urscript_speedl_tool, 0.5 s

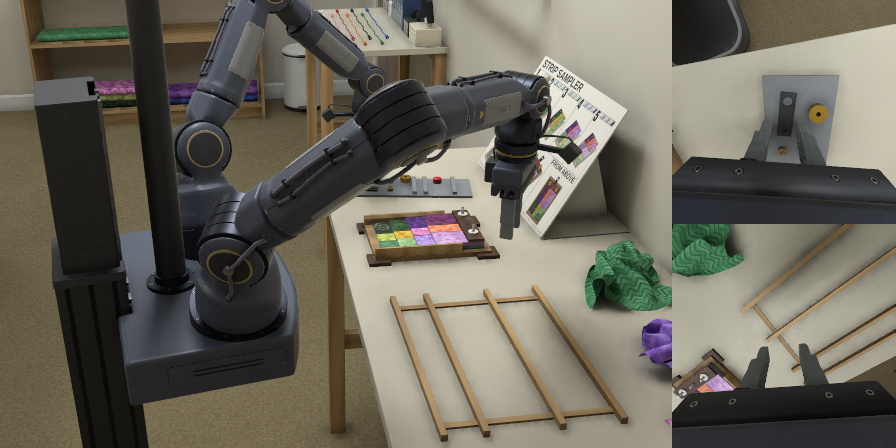R 279 613 1264, 0 100 0, -41 0 -91, 37. L 62 736 1790, 0 100 0, 14 0 99, 31. Base. Camera 1629, -1 43 90, 100 1 0

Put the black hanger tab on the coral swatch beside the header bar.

speedl(in_tool([0.000, 0.000, 0.000, 0.00, 0.00, 0.00]), a=5) # right
rq_move(169) # right
speedl(in_tool([-0.006, 0.004, 0.046, 0.00, 0.01, 0.02]), a=5) # left
rq_move(217) # left
set_base([0.000, 0.000, 0.000])
